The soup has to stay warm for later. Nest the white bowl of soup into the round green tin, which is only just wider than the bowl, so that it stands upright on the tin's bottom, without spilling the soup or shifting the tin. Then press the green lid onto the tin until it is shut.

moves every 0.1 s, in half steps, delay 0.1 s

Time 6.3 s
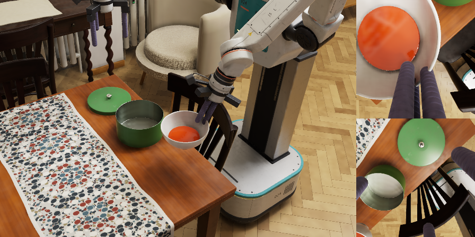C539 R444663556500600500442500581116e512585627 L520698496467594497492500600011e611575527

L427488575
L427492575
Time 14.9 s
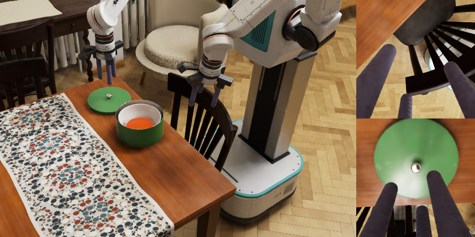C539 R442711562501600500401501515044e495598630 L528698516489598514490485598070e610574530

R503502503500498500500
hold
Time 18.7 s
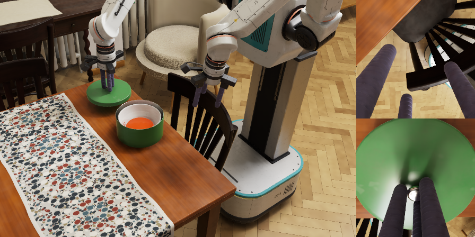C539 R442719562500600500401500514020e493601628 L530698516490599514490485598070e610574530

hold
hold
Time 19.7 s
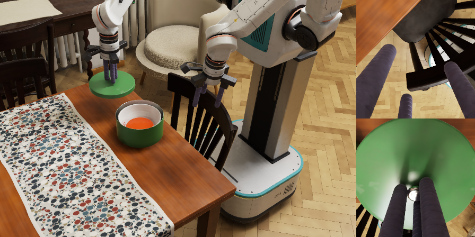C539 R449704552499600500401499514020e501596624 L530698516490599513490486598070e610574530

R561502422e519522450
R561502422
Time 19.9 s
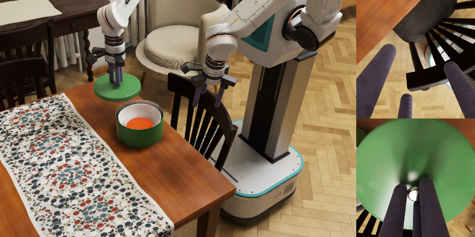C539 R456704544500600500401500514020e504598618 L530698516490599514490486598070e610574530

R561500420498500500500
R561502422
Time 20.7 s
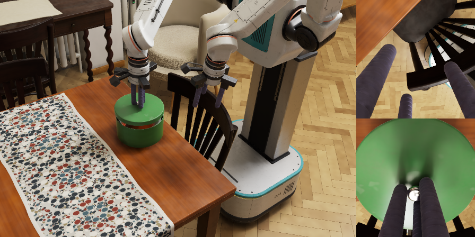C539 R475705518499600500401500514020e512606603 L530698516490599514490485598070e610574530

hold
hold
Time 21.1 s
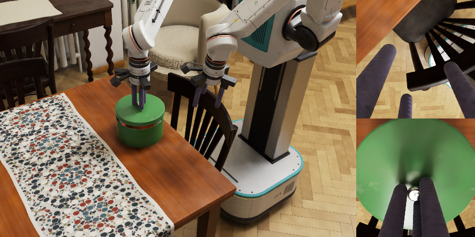C539 R475705518500600500401500514020e512606603 L530698516490599514490485598070e610574530

R499496504
hold
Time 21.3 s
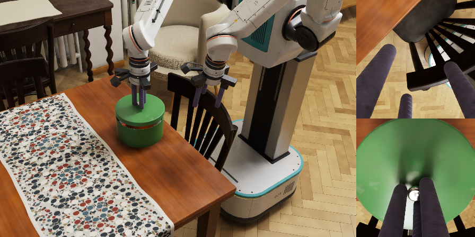C539 R475705518499600500401500514020e512606603 L530698516490599514490485598070e610574530

R499498504
hold
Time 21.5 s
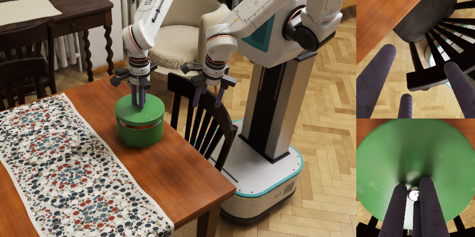C539 R475705518499600500401500514020e512606603 L530698516490599514490485598070e610574530

hold
R501504504
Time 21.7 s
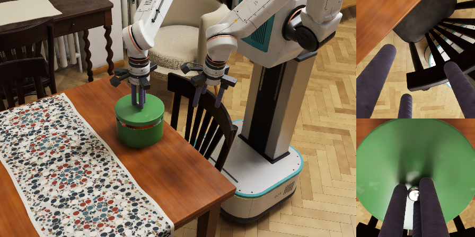C539 R475705518499600500401500514020e512606603 L530698516490599514490485598070e610574530

R501512504
R499518504
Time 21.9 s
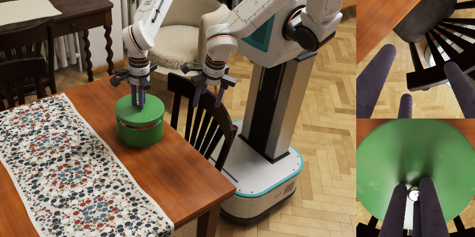C539 R475706518500600500401500514020e512606603 L530698516490599514490485598070e610574530

R499518502
R500520502
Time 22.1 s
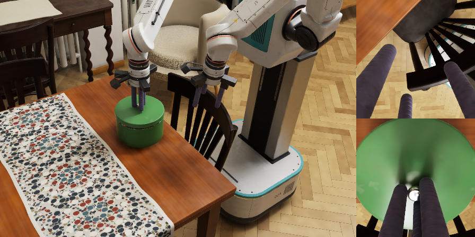C539 R475709518500600500401500514020e512607602 L530698516490599514490485598070e610574530

R501520504
R501522504
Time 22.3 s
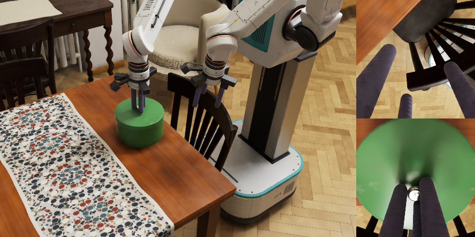C539 R475711518500600500401500514020e511608602 L530698516490599514490485598070e610574530

R500522502e483522496
R501526504e477524499
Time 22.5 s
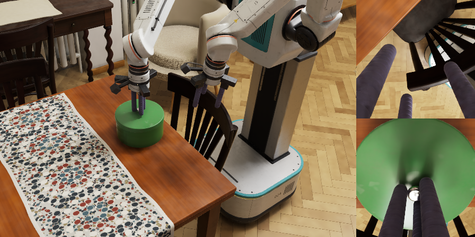C539 R475713518499600500401499514020e510609602 L530698516490599514490485598070e610574530

R501532504e481524496
R501534504
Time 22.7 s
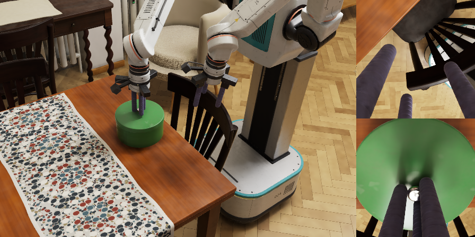C539 R475713518499600499401499514020e509610603 L530698516490599513490486598070e610574530

hold
hold
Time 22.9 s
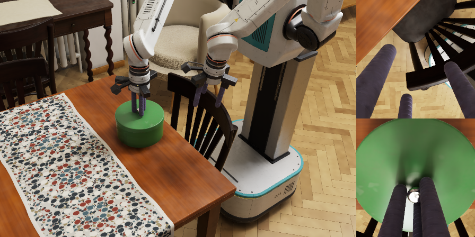C539 R475713518499600499401499514020e508610603 L530698516490599513490486598070e609574530

hold
R501524504502500500514
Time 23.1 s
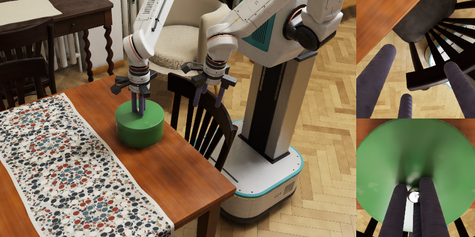C539 R475713518499600499401499514020e508610603 L530698516490599513490486598070e609574530

R501520504
R501516504
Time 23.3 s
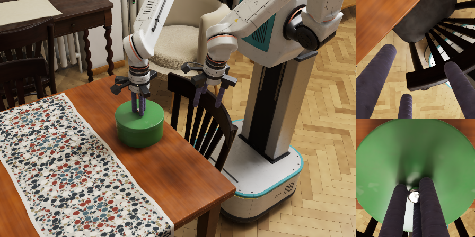C539 R475713518499600499401499514020e509610603 L530698516490599514490486598070e609574530

R501512504502500500517
R509508504
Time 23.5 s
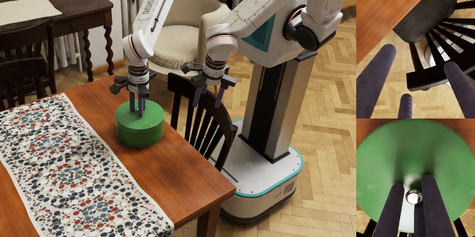C539 R473713518499600499401499514035e508610603 L529698516490599514490485598070e609574530

R511502504
R511492504
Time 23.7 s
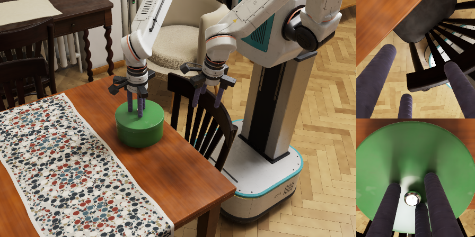C539 R473713518499600500401499514037e508610603 L529698516490599514490485598070e610574530

R507478504500500500505
R503450512
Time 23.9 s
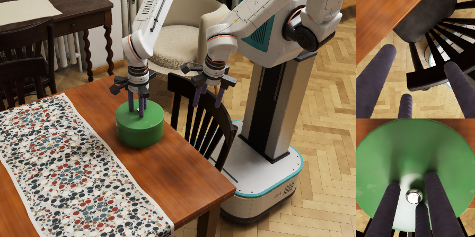C539 R475712518500600500401500514041e509609603 L530698516490599514490485598070e610574530

R504432524500500500507
R507426539
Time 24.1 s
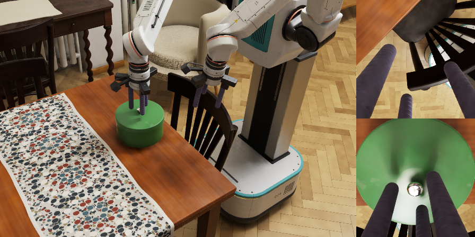C539 R475706520499600500401499514047e510604606 L530698516490599514490485598070e610574530

R512428557500500498507
R514434567
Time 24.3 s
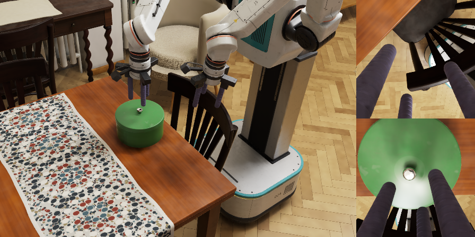C539 R476699524499600500401499514054e512597612 L529698516490599514490485598070e610574530

R515438570500500500507
R514444569
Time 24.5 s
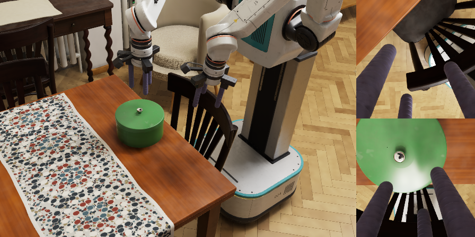C539 R477692532499600499401500514061e514589619 L530698516490599514490485598070e610574530

R513448561502500500507
R509464545
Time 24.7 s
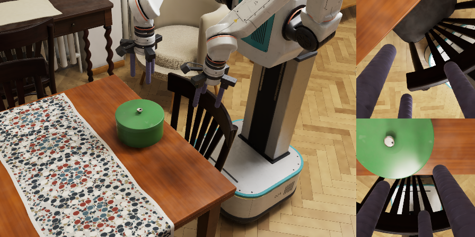C539 R479686539499600499401499514068e515584626 L530698516490599514490485598070e610574530

R507478527501500498500
R503490514
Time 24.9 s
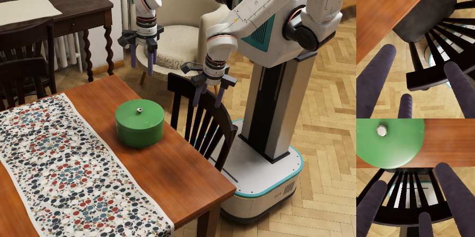C539 R480682543499600499401499514070e516582628 L530698516490599514490485598070e610574530

hold
hold
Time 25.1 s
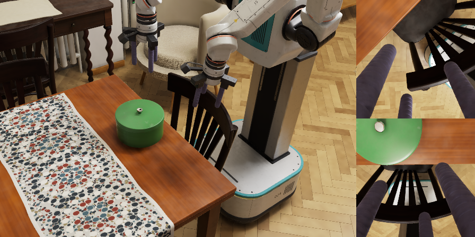C539 R480681544500600499401500514070e516582629 L529698516490599514490485598070e610574530

hold
hold
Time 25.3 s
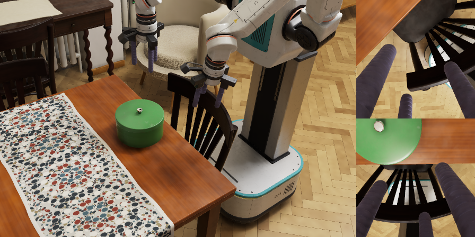C539 R480682544500600500401500514070e516582629 L529698516490599514490485598070e610574530

hold
hold
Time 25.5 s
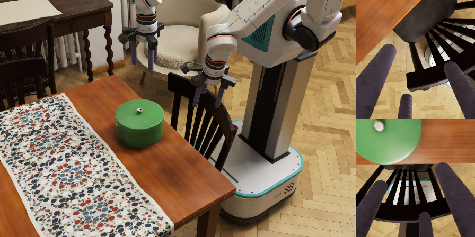C539 R480682544500600500401500514070e516582629 L530698516490599514490485598070e610574530

hold
hold
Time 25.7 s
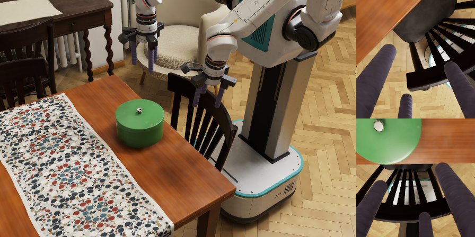C539 R480682544500600500401500514070e516582629 L530698516490599514490485598070e610574530

hold
hold
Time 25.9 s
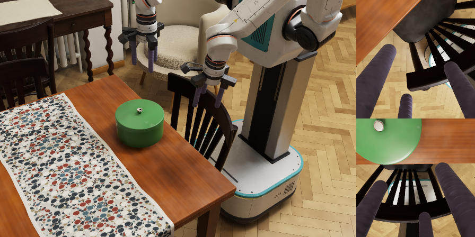C539 R480682544500600500401500514070e516582629 L530698516490599514490485598070e610574530

hold
hold
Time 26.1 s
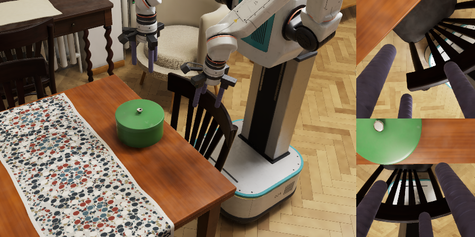C539 R480682544500600500401500514070e516582629 L530698516490599514490485598070e610574530

hold
hold
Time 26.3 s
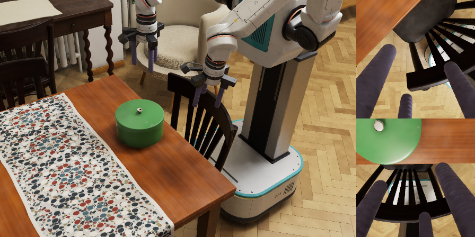C539 R480682544500600500401500514070e516582629 L530698516490599514490485598070e610574530

hold
hold
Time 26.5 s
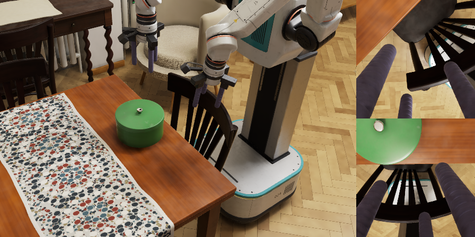C539 R480682544500600500401500514070e516582629 L530698516490599514490485598070e610574530

hold
